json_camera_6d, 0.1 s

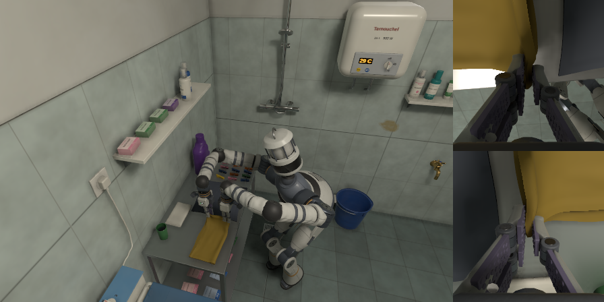R -100 348 1433, 10 83 55, -36 55 -76, 7. L 5 367 1403, 2 82 58, 37 -54 75, 8. Camera 1895, -3 -81 -59
{"right": {"position": [-0.100, 0.348, 1.433], "rotation": [0.926, 0.123, -0.356, -0.363, 0.546, -0.755], "gripper": 0.007}, "left": {"position": [0.005, 0.367, 1.403], "rotation": [-0.928, -0.200, 0.314, 0.372, -0.540, 0.755], "gripper": 0.008}}

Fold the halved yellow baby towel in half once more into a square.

{"right": {"position": [-0.114, 0.357, 1.393], "rotation": [0.927, 0.117, -0.356, -0.358, 0.556, -0.750], "gripper": 0.004}, "left": {"position": [-0.009, 0.382, 1.367], "rotation": [-0.929, -0.189, 0.317, 0.368, -0.554, 0.747], "gripper": 0.007}}
